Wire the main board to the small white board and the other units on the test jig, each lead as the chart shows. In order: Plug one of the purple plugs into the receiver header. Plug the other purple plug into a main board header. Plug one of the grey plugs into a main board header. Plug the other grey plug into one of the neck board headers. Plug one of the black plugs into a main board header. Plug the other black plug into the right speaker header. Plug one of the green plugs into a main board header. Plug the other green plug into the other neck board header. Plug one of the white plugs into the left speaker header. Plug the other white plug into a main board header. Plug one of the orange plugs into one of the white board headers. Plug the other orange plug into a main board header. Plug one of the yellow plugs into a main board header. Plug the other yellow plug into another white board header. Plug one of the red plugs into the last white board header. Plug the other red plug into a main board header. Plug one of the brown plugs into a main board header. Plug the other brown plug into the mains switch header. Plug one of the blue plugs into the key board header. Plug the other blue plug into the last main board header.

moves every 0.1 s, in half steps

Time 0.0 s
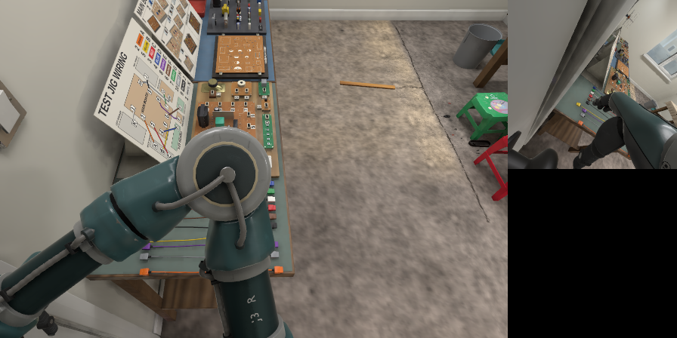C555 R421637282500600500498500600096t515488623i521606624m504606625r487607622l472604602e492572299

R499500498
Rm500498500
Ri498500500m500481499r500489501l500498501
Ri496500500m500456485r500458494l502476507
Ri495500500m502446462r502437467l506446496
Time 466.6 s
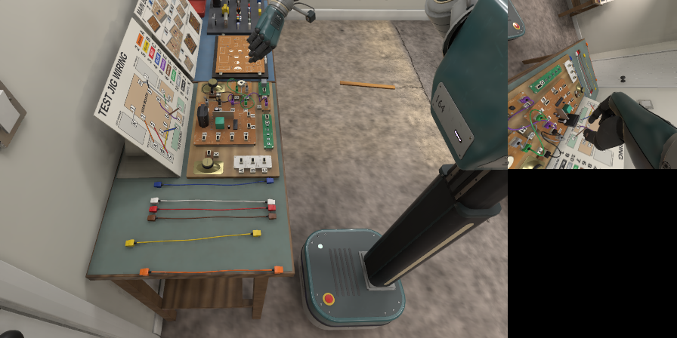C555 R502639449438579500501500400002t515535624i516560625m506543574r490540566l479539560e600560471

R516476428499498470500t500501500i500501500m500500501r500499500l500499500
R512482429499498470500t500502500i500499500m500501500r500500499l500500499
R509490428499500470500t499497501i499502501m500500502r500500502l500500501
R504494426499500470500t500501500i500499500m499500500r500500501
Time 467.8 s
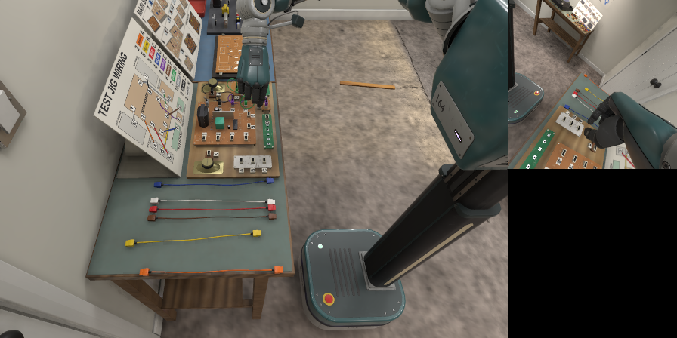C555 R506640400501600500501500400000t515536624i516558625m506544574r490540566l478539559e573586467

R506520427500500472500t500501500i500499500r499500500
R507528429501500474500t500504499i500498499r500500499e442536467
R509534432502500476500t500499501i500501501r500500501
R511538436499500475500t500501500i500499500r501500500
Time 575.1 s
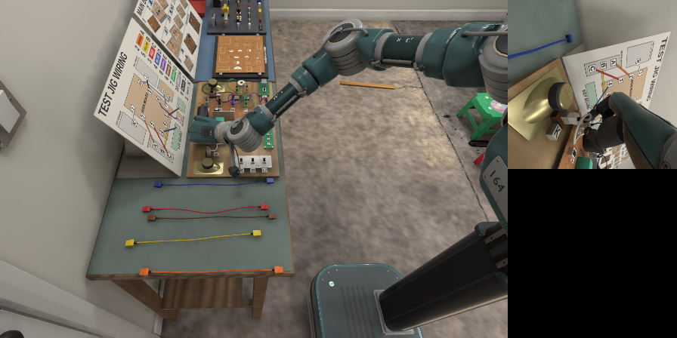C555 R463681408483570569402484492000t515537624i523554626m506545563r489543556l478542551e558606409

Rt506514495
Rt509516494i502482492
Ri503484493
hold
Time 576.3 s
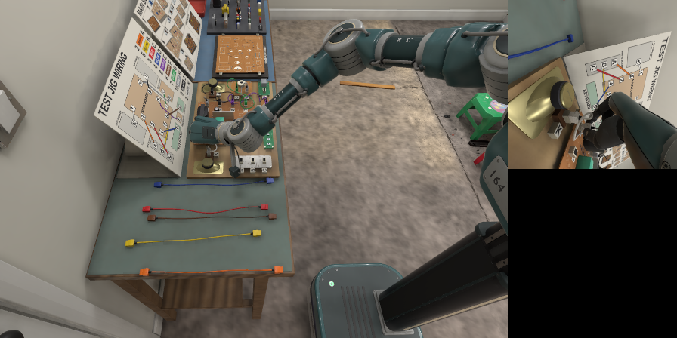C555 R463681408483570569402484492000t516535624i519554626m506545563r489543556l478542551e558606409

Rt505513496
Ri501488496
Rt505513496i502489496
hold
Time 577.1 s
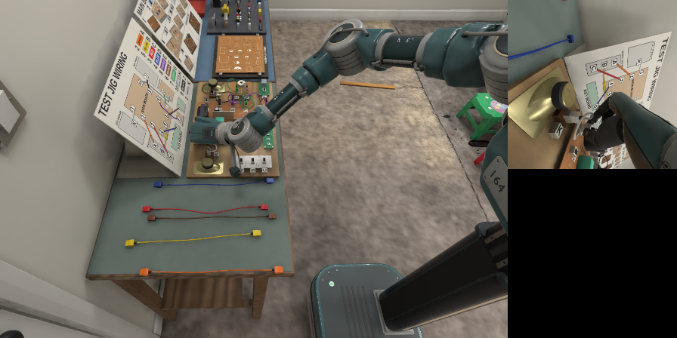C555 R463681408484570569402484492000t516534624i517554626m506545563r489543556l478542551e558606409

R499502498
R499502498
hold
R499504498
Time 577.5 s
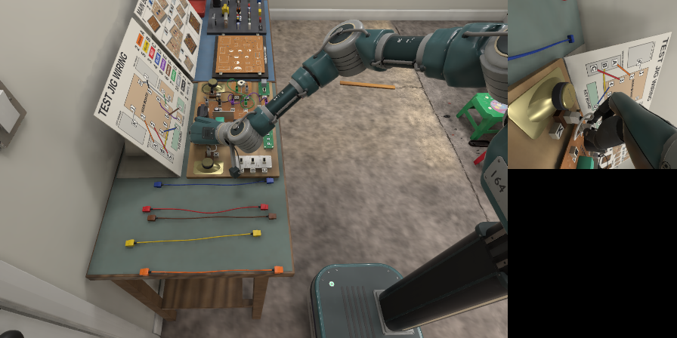C555 R463682408484570569402484493000t516534624i517554626m506545563r489543556l478542551e558606409

hold
R499504498
R500506500
R500506500
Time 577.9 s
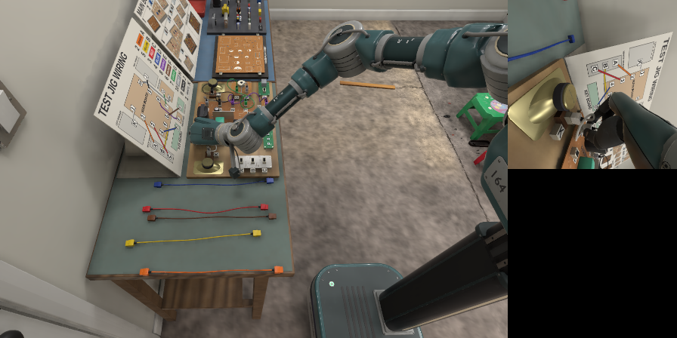C555 R463682408484570569402484492000t516534624i517554626m506545563r489543556l478542551e558606409

R500506500
R500508500
R501508497
R501508497
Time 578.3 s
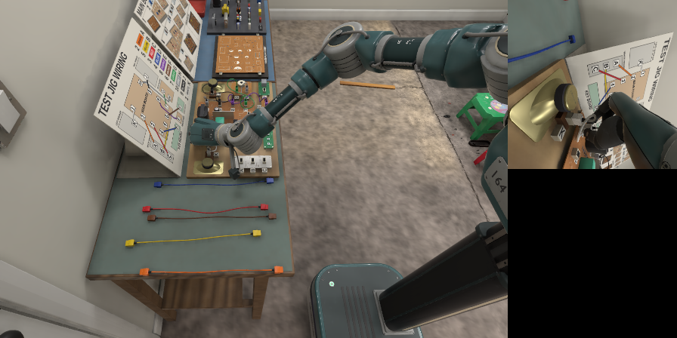C555 R463682408483570569402484493000t515534624i516554626m506545563r489543556l478542551e557607408

R502510499
hold
R502508499
hold
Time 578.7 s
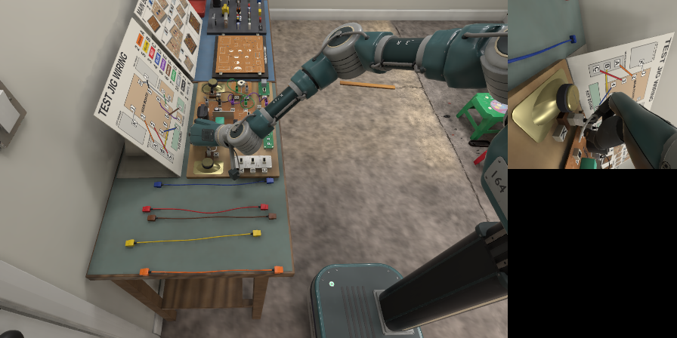C555 R463683408484570569402484493000t515534624i516554626m506545563r489543556l478542551e557607408

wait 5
Rt506516495i502487495
Rt506517494i502486494
R503506501t507517494
hold
R504506502
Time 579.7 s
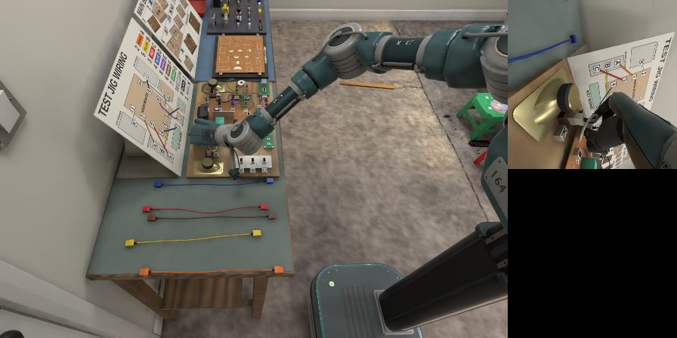C555 R463683408483570569402484493000t515535624i516554626m506545563r489543556l478542551e557607408

hold
R503506501
hold
R503508501
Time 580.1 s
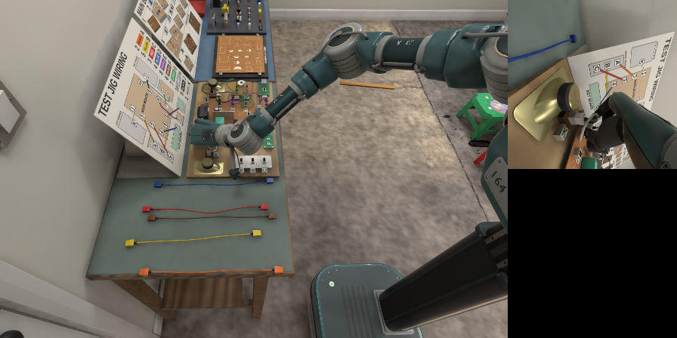C555 R463683408483570569402484493000t515535624i516554626m506545563r489543556l478542551e558607408

hold
R503508501
hold
R501508502
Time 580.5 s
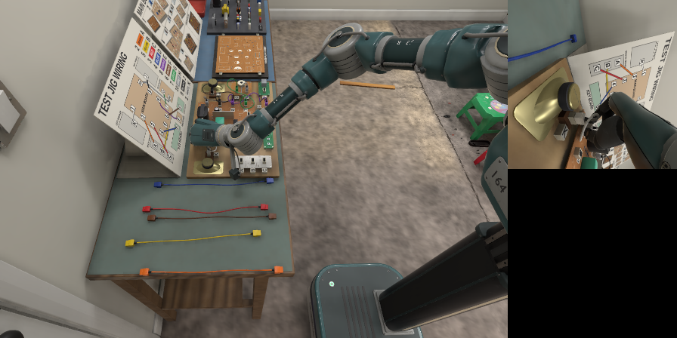C555 R463683408483570569402484493000t515535624i516554626m506545563r489543556l478542551e558607408

hold
R503508501
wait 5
R503506501
R503504501
hold
R503502501
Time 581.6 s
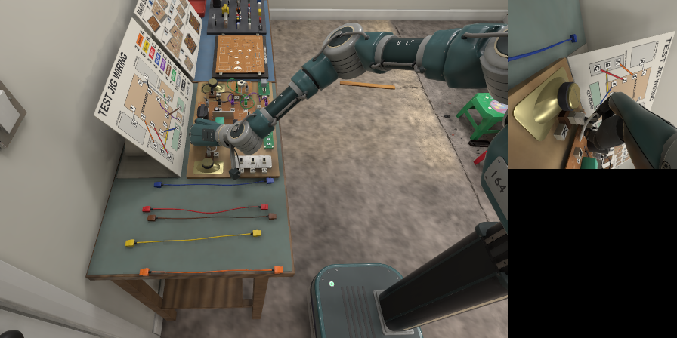C555 R463683408483570569402484492000t515535624i516554626m506545563r489543556l478542551e558607408

R504502500
R504500500
hold
R504498500
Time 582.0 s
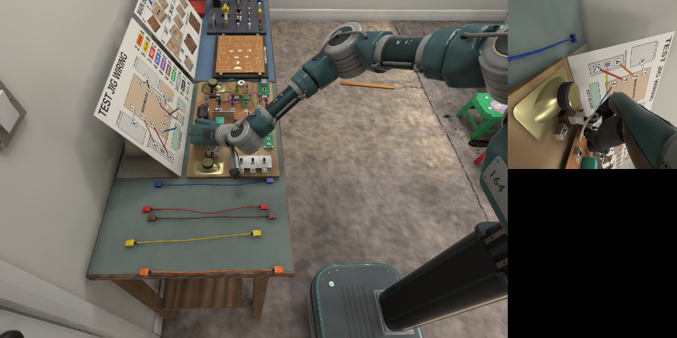C555 R463683408483570569402484492000t516535624i516554626m506545563r489543556l478542551e558607408

hold
hold
hold
hold
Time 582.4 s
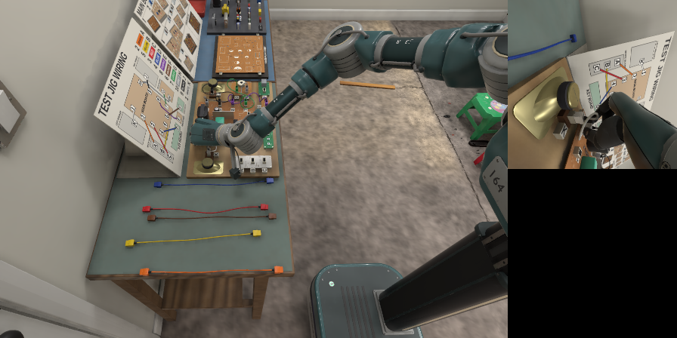C555 R463683408483570569402484492000t517536624i516554626m506545563r489543556l478542551e558607409

hold
hold
Rt504516494m500500499
hold
hold
hold
R502496499
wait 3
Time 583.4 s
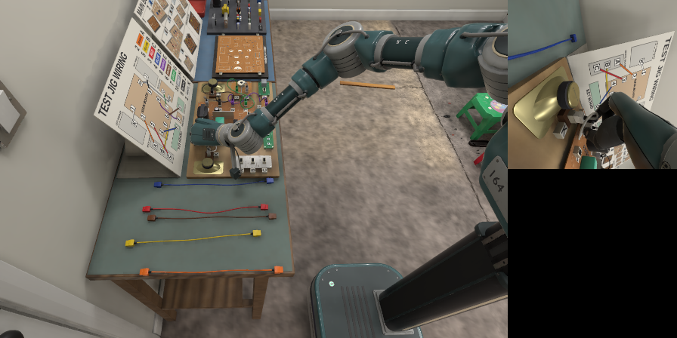C555 R463683408483570569402484492000t517536624i516555626m506545562r489543556l478542551e558607409

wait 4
Rt501508498i501492498
Rt499500500i500499500
Rt500499500i500501500
Rt501499500i500501500
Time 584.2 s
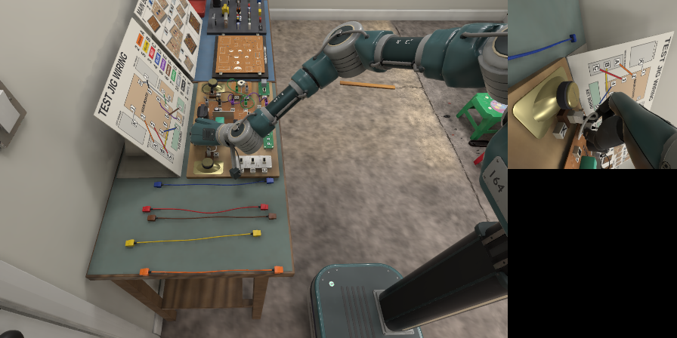C555 R463683408483570569402484492002t516534624i516556626m506545562r489543556l478542551e558607409

Rt501498499i500502499
Rt500498499i499503499
Rt499495500i499508499m500499504r500498503l500499501
Rt499496501i499507500r500499503l501498505
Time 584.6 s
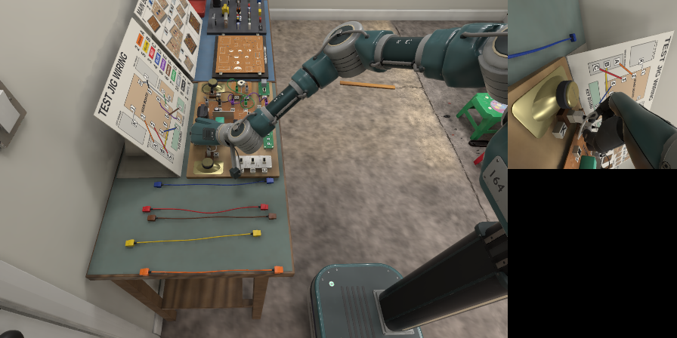C555 R463683409483570569402484492007t516531624i515562625m506544565r490542558l478541552e558607409

Rt499499501i500504500m500499508r500498507l500499504
Rm500500505l500499503
Rt499501500i500499500m500501504r500500503l500500502
Rm500500502r500500502
Rm500500502r500500502l501500502
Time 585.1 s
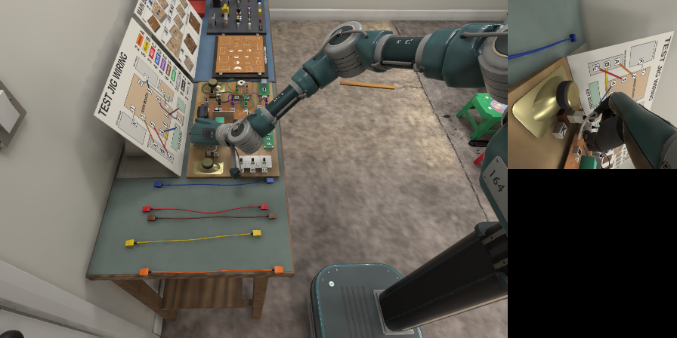C555 R463683409483570569402484492008t515531624i515564625m506544572r490541564l478540557e558607409

Rm500500502
Rm500500502r500500502l500500502
R502494496t500499500m500500502
R503488494l500500501
R504478491i500501500
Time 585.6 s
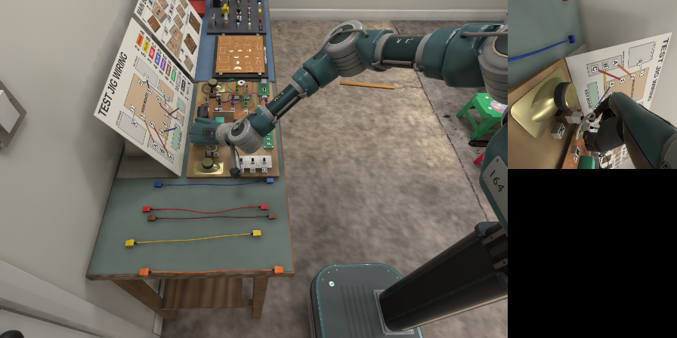C555 R463681408483570569402484492009t515530624i515563625m506544574r490541566l478540559e558606409

R505470488
R507466484
R509466483
R509466483
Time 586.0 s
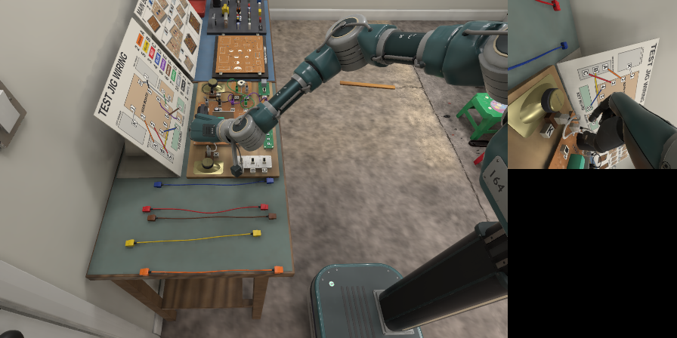C555 R465675405483570569402484492010t515530624i515564625m506544574r490541566l478540559e560604411

R507466484
R507466484
R511466482
R513468483e501484509
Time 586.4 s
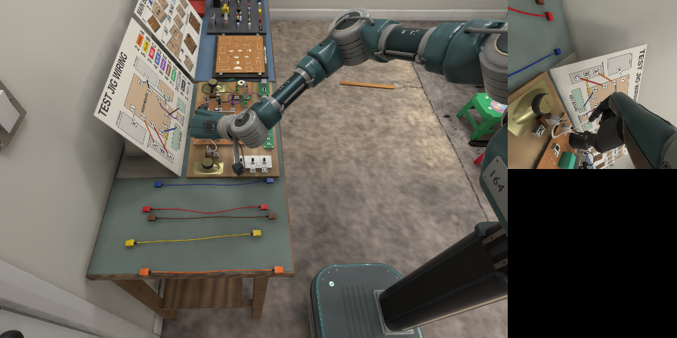C555 R466667401483570569402484492010t515530624i515564625m506544574r490541566l478540559e561601413

R514468485
R515468487
R519468485
R519468485
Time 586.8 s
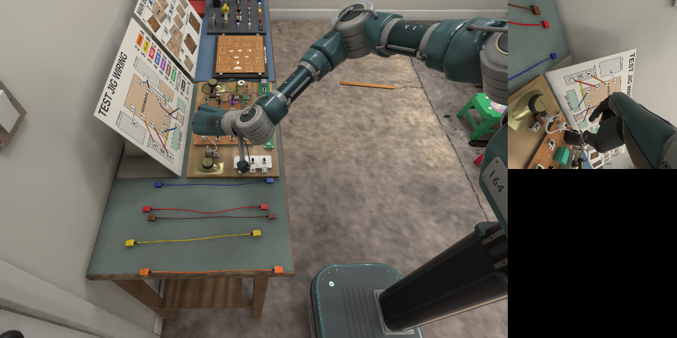C555 R470661399483570569402484492010t515530624i515564625m506544574r490541566l478540559e562598415

R516468484
R514472485
R514478488
R508488491
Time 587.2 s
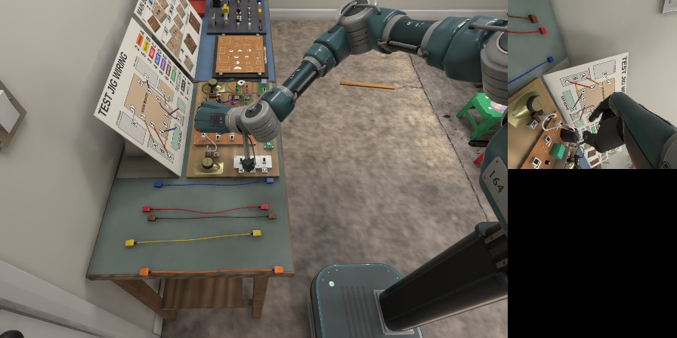C555 R472656396483570569402484492010t515530624i515564625m506544574r490541566l478540559e563596417

R504494495
R502498496
hold
hold
R521492481494490494500
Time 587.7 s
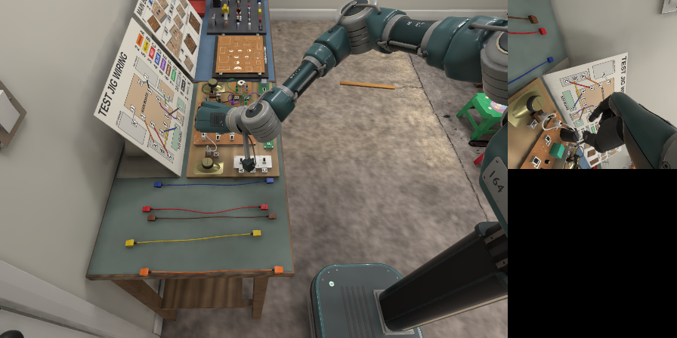C555 R473655395483571569402485492010t515530624i515564625m506544574r490541566l478540559e563596417

R539486464489480488500t500499500
R548480459488478486500
R548480456488478486500
R545480453485478486500
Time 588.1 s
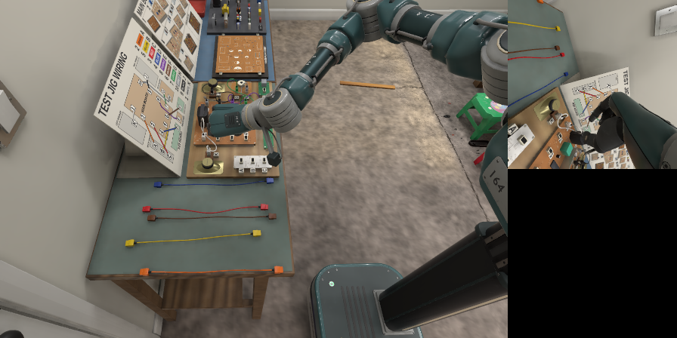C555 R483652386480579558403493476011t515529624i515564625m506544574r490541566l478540559e569591422

R541482455485478486500i500501500
R541482455488478486500
R540484458488480486500
R526488473491486492500
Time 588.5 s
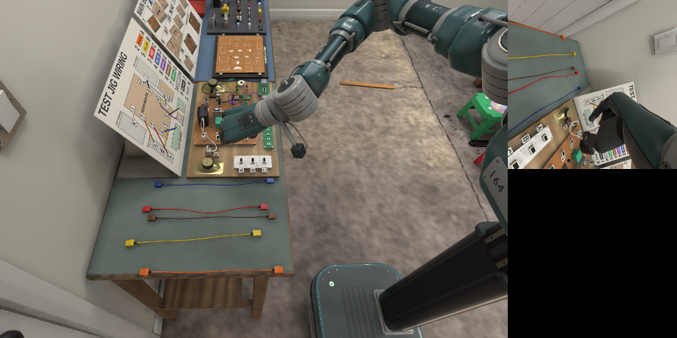C555 R491649376480586547408499462011t515529624i516565625m506544574r490541566l478540559e574586425

R511496491
Re500492500
hold
R501498497
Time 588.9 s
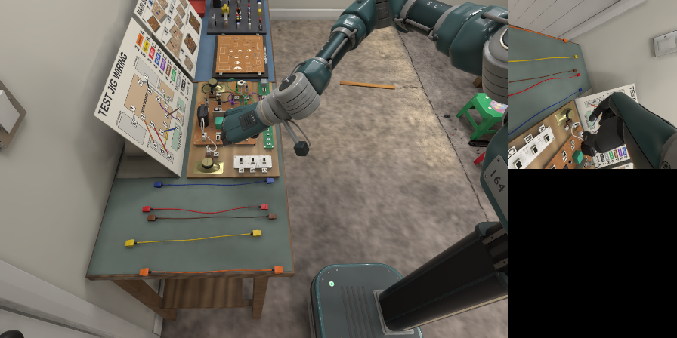C555 R491649376480586546408499460011t515529624i516565625m506544574r490541566l478540559e575585425

hold
R500498496
R491496489496498505500
R481492479492496509500
R469490467487494514500
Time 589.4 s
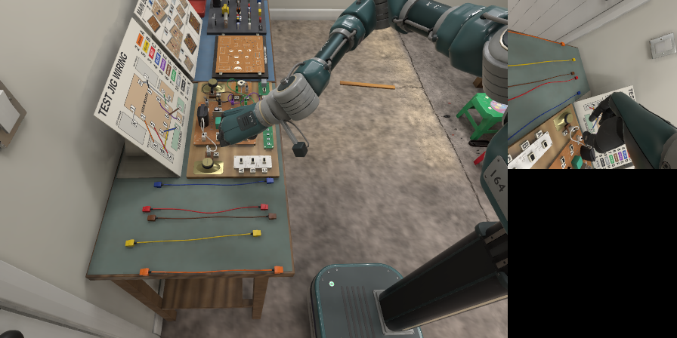C555 R489648374476587543409495459011t515529624i516565625m506544574r490541566l478540559e574586425

R461486456480492518500
R456482447475488521500e484506493
R453478435472484523500
R453474423470480524500e479510487
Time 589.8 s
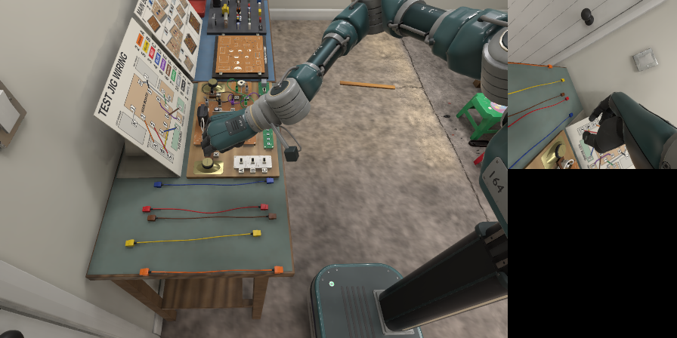C555 R478645362460588525415474454011t515529624i516565625m506544574r490541566l478540559e570588423

R458470411467474523500
R465468403465470523500e475516484
R475470397463464519500e474516483
R489470393464458514500e473518481
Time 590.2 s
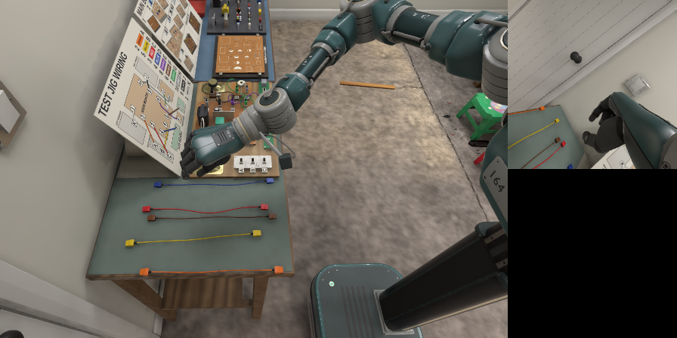C555 R469638340444583491432449447011t515529624i516565625m506544574r490541566l478540559e564591419

R504476391466452508500e474520478
R520484391469448502500
R538494397476446495500
R552506406482444489500e470522471
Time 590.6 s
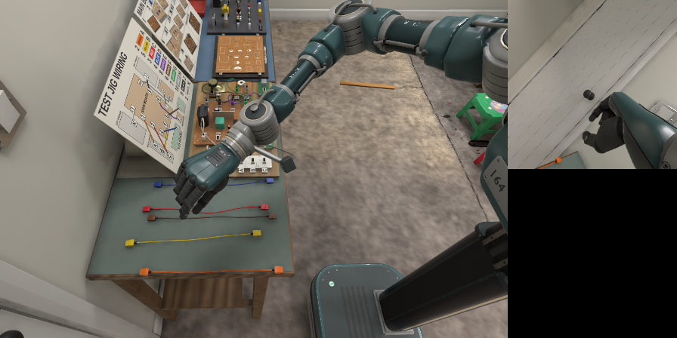C555 R473634316454576454455435439011t515529624i516565625m506544574r490541566l478540559e557595413

R561516418490444483500e471522470
R570530434498444476500e473524469
R573538451505446472500e472522468
R573546467514450469500e474520467
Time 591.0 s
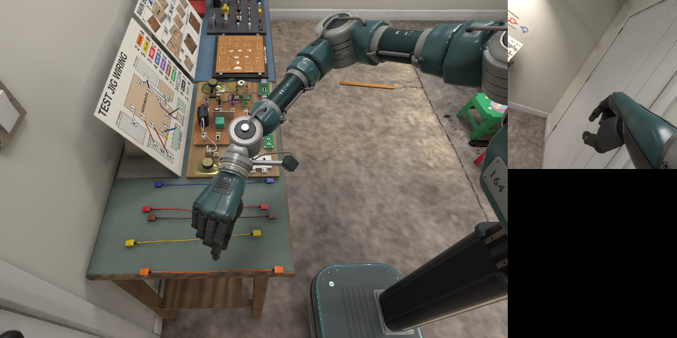C555 R488641300490579439473439426011t515529624i516565625m506544574r490541566l478540559e551600407

R571548482521454469500e475518468
R567550496526458469500e475516468
R561550509530464469500e478514469
R551546517534470471500e480512470
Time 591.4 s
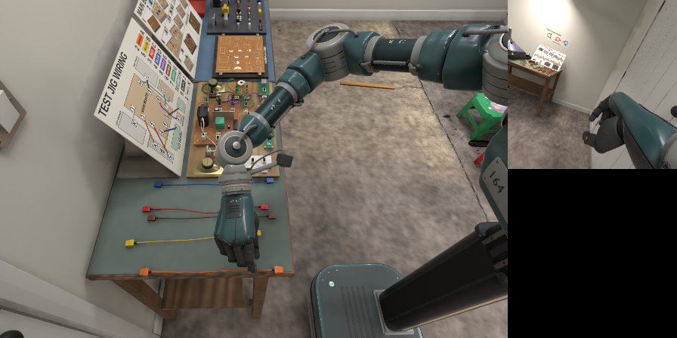C555 R504652300526586457486460410011t515529624i516565625m506544574r490541566l478540559e546603400

R545542522535474473500e481510472
R537536525534478476500e482508473
R528528525533484481500e484508477
R521522525528488484500
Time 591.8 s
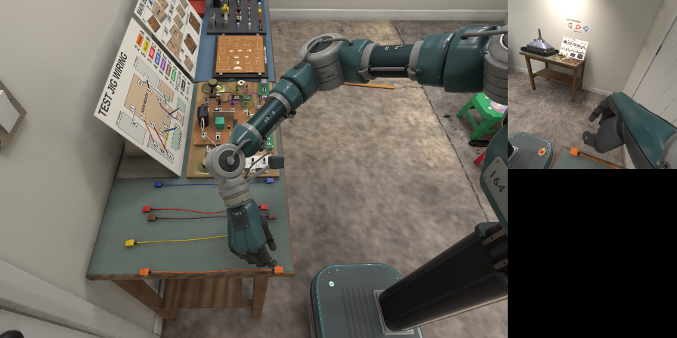C555 R513660307547587485497485401011t515529624i516565625m506544574r490541566l478540559e542605395

R516516521523490487500e491506484
R511512515518492492500
R509506508513496495500
R506502503
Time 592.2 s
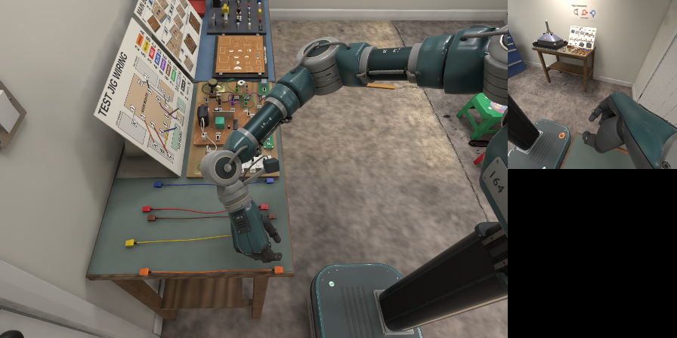C555 R515663311554584500501499400011t515529624i516565625m506544574r490541566l478540559e541606392

hold
hold
hold
R500504496
R500510493502500499500
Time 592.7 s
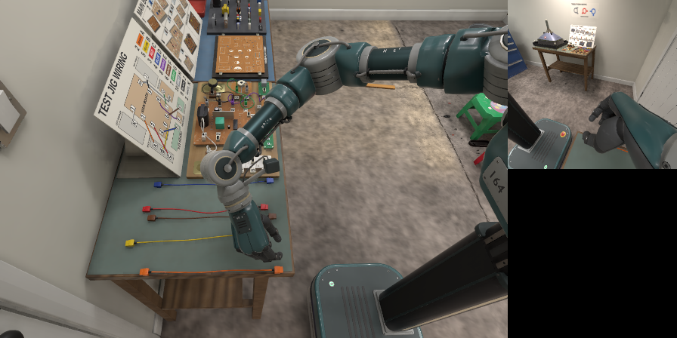C555 R515664311555584500501500400011t515529624i516565625m506544574r490541566l478540559e540606392

R501518490501500497500
R503526489500500496500
R505532488500498496500
R504536486500498496500
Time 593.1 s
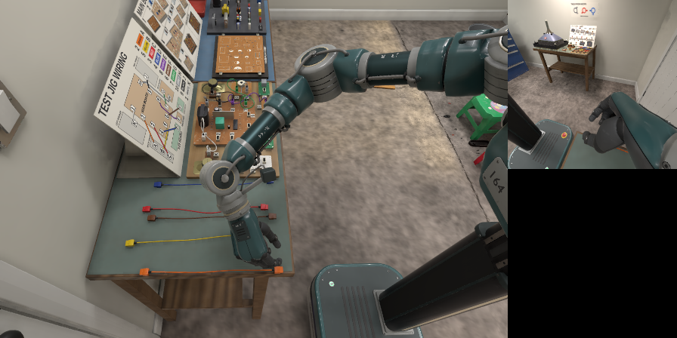C555 R515669309557582501502500400011t515529624i516565625m506544574r490541566l478540559e540609388

R504538486500500496500
R505540488501500497500
R507540492501500497500
R503538494
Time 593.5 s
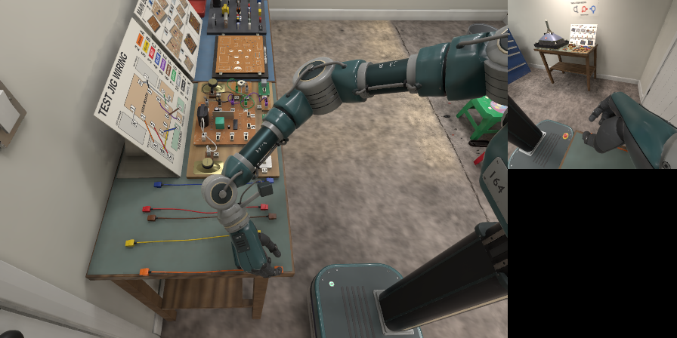C555 R516678307560580501502500400011t515529624i516565625m506544574r490541566l478540559e539613383

R501532495
R501528495
R501520497
R502514499
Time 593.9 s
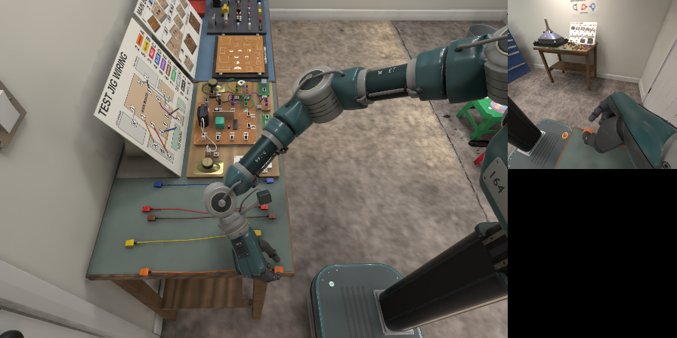C555 R516684307560580501502500400011t515529624i516565625m506544574r490541566l478540559e539616380

R502508499
hold
hold
R502498499502500499500
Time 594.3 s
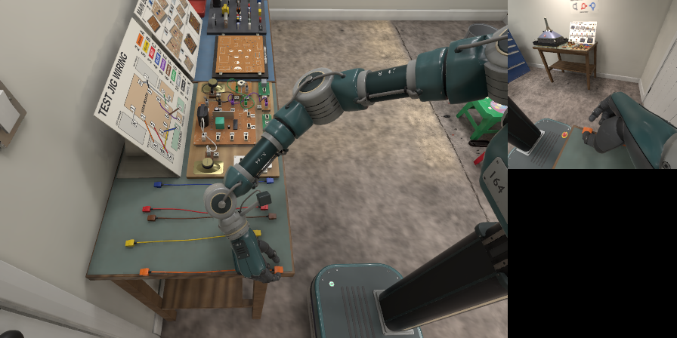C555 R516685307560580501502500400011t515529624i516565625m506544574r490541566l478540559e540616380

hold
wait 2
R502502499
R502506499
R503508501
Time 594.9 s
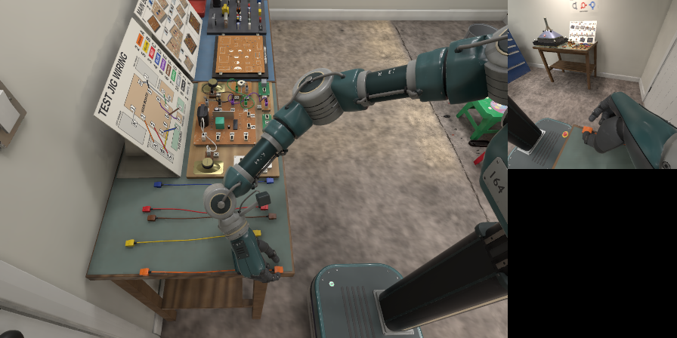C555 R516686307560580501502500400011t515529624i516565625m506544574r490541566l478540559e539616379

R503508501
R503508501
R503508498
R502508499
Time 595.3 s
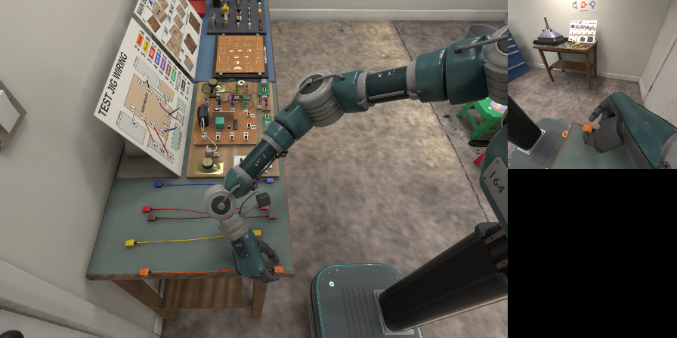C555 R516688307560580501502500400011t515529624i516565625m506544574r490541566l478540559e540617379

R501508497
R501506497
R502506499
R503506501
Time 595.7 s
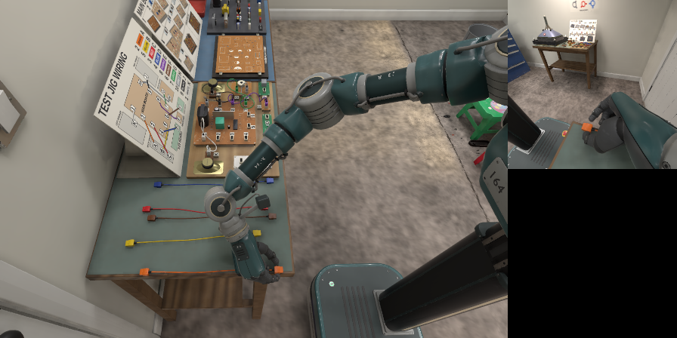C555 R516689307560580501502500400011t515529624i516565625m506544574r490541566l478540559e540618378

R503506498
R503504498
hold
hold
Rt500505500i500495500
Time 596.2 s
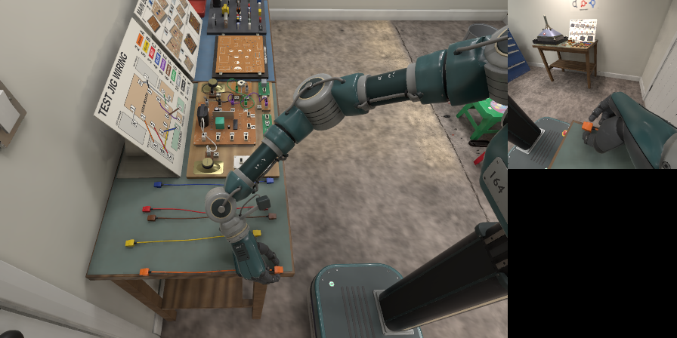C555 R516690307560580502502500400011t515529624i516565625m506544574r490541566l478540559e540618377

hold
Ri500495500
Rt499505500i500495500
Rt499502499i500498499
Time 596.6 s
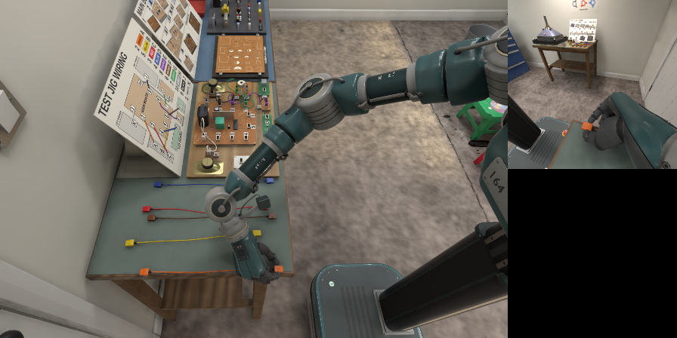C555 R516690307560580502502500400005t516532625i515560626m506544574r490541566l478540559e540618377

Rt500507498i501494498m500500499r500500499l501500499
Rt500511496i501491496m500500497r500500497l501500497
Rt500509497i501493498
Rt500505499i501496499m500500497r500500497
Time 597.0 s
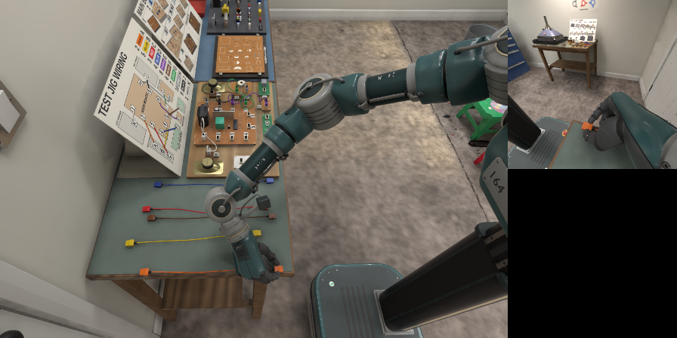C555 R516690307560580502502500400004t516533624i516559625m506544572r490541564l479540557e540618377

Rm500500497r500500497l500500498
Rm500500497
Rm500500497r500501497l500501498
hold
R502498499
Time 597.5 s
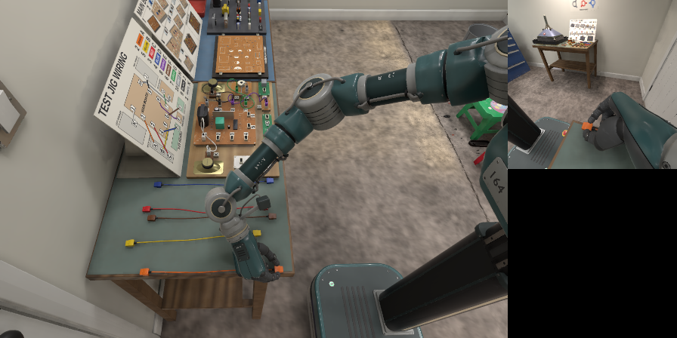C555 R516690307560580502502500400005t516532624i516560625m507544568r490541560l479540554e540618377

R503492498
R507490500
R512490505499500503500
R517492506
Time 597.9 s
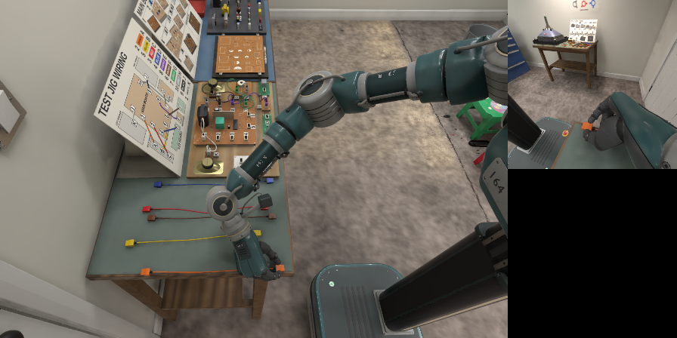C555 R517689308560580501502500400005t515532625i516560625m507544567r490541560l479541554e540618380

R523496508
R527500510501502502500
R527500510499502503500
R528500512499500503500
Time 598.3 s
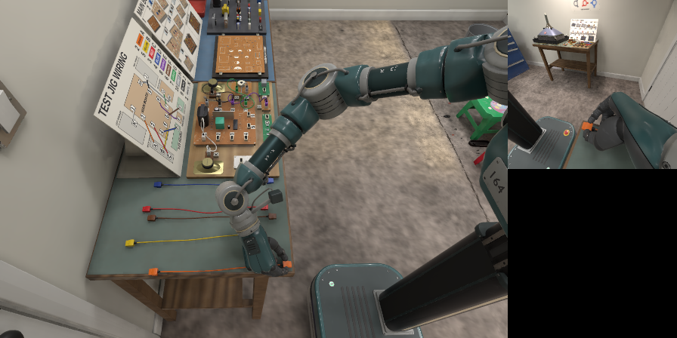C555 R522688310558581501501500400005t515532625i516560625m507544567r490541560l479541554e544617385

R527500510
R526500508499500503500
R526504508500500507500
R526508506499500510500
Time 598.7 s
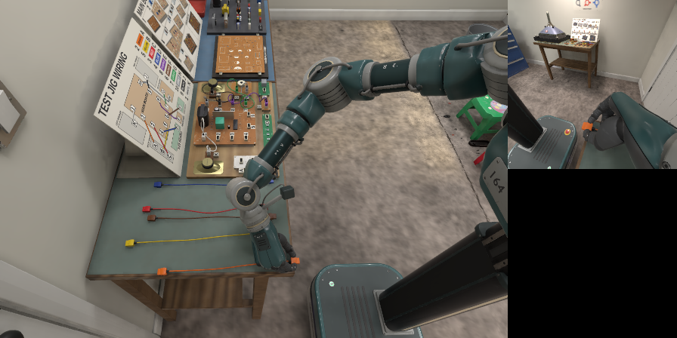C555 R527689312557582500501500400005t515532625i516560625m507544567r490541560l479541554e547617391

R527512503501500513500
R525512499501500513500
R520508498500500512500
R511504498500500507500
